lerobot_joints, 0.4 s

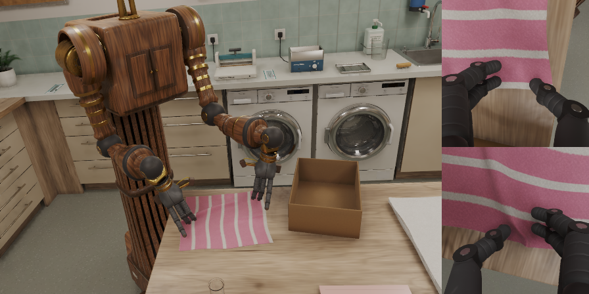R joints -6 -6 107 13 -91 26, 447 -132 19, 18 32 -93, 90 -44 3, 27, tips 0 -15 145, 23 29 147, 0 29 146, -23 102 130. L joints 24 -7 72 5 -104 -42, 549 136 25, -15 -18 -97, -69 72 -3, 38, tips 0 28 145, 23 -27 147, 0 -27 147, -23 -102 129. Torso joints 905. Camera 1355 -665 827, -69 55 -47, 65 75 -9
{"right_j1.pos": -5.9, "right_j2.pos": -6.2, "right_j3.pos": 107.2, "right_j4.pos": 12.5, "right_j5.pos": -90.9, "right_j6.pos": 25.7, "right_grip.pos": 21, "right_thumb_x.pos": 0.0, "right_thumb_y.pos": -15.4, "right_thumb_z.pos": 145.4, "right_index_x.pos": 23.0, "right_index_y.pos": 29.2, "right_index_z.pos": 146.6, "right_middle_x.pos": 0.0, "right_middle_y.pos": 29.3, "right_middle_z.pos": 146.3, "right_ring_x.pos": -23.0, "right_ring_y.pos": 101.6, "right_ring_z.pos": 130.1, "left_j1.pos": 23.8, "left_j2.pos": -6.9, "left_j3.pos": 72.4, "left_j4.pos": 4.7, "left_j5.pos": -104.3, "left_j6.pos": -42.1, "left_grip.pos": 30, "left_thumb_x.pos": 0.0, "left_thumb_y.pos": 28.5, "left_thumb_z.pos": 144.9, "left_index_x.pos": 23.0, "left_index_y.pos": -26.9, "left_index_z.pos": 146.6, "left_middle_x.pos": 0.0, "left_middle_y.pos": -26.8, "left_middle_z.pos": 146.6, "left_ring_x.pos": -23.0, "left_ring_y.pos": -102.2, "left_ring_z.pos": 129.3, "t1.pos": 905.2}

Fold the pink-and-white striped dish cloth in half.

{"right_j1.pos": -5.4, "right_j2.pos": -5.8, "right_j3.pos": 106.1, "right_j4.pos": 12.9, "right_j5.pos": -90.6, "right_j6.pos": 25.9, "right_grip.pos": 20, "right_thumb_x.pos": 0.0, "right_thumb_y.pos": -13.6, "right_thumb_z.pos": 145.3, "right_index_x.pos": 23.0, "right_index_y.pos": 29.1, "right_index_z.pos": 146.5, "right_middle_x.pos": 0.0, "right_middle_y.pos": 28.7, "right_middle_z.pos": 146.6, "right_ring_x.pos": -23.0, "right_ring_y.pos": 105.2, "right_ring_z.pos": 126.4, "left_j1.pos": 32.5, "left_j2.pos": -9.9, "left_j3.pos": 61.0, "left_j4.pos": 3.5, "left_j5.pos": -101.5, "left_j6.pos": -39.9, "left_grip.pos": 30, "left_thumb_x.pos": 0.0, "left_thumb_y.pos": 29.5, "left_thumb_z.pos": 144.9, "left_index_x.pos": 23.0, "left_index_y.pos": -27.0, "left_index_z.pos": 146.5, "left_middle_x.pos": 0.0, "left_middle_y.pos": -26.9, "left_middle_z.pos": 146.5, "left_ring_x.pos": -23.0, "left_ring_y.pos": -102.2, "left_ring_z.pos": 129.4, "t1.pos": 905.0}
